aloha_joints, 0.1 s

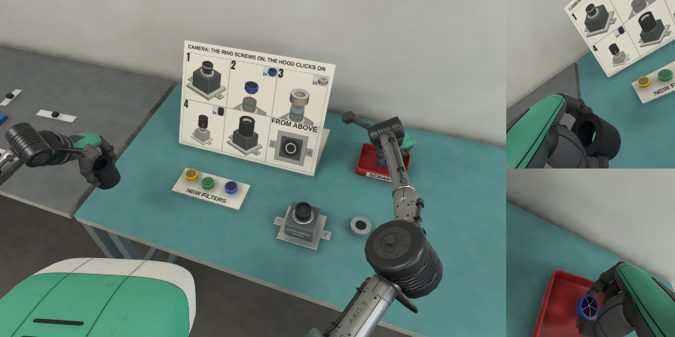R joints -43 134 41 53 97 -51 46, 724 -520 832, 0 0 -100, 78 -63 0, 18, tips 15 24 124, 15 69 125, 6 45 62, -10 43 56, -22 41 51. L joints 121 54 -74 105 78 -85 41, 595 179 972, 0 0 -100, -99 17 0, 49, tips 16 -13 124, 24 -78 125, 7 -76 126, -10 -43 56, -22 -42 51. Torso joints 96. Camera 30 -218 1636, 64 5 -77, 1 -100 -6
[2.110, 0.938, -1.283, 1.827, 1.370, -1.482, 0.711, 0.51, 0.016, -0.013, 0.124, 0.024, -0.078, 0.125, 0.007, -0.076, 0.126, -0.010, -0.043, 0.056, -0.022, -0.042, 0.051, -0.750, 2.340, 0.713, 0.921, 1.685, -0.894, 0.807, 0.19, 0.015, 0.024, 0.124, 0.015, 0.069, 0.125, 0.006, 0.045, 0.062, -0.010, 0.043, 0.056, -0.022, 0.041, 0.051, 0.096]

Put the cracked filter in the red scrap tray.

[2.109, 0.939, -1.283, 1.827, 1.370, -1.481, 0.711, 0.36, 0.020, -0.055, 0.111, 0.021, -0.056, 0.120, 0.006, -0.058, 0.120, -0.010, -0.043, 0.056, -0.022, -0.042, 0.051, -0.761, 2.359, 0.692, 0.922, 1.661, -0.895, 0.885, 0.03, 0.015, 0.036, 0.122, 0.017, 0.058, 0.122, 0.006, 0.044, 0.063, -0.011, 0.042, 0.056, -0.021, 0.041, 0.052, 0.096]
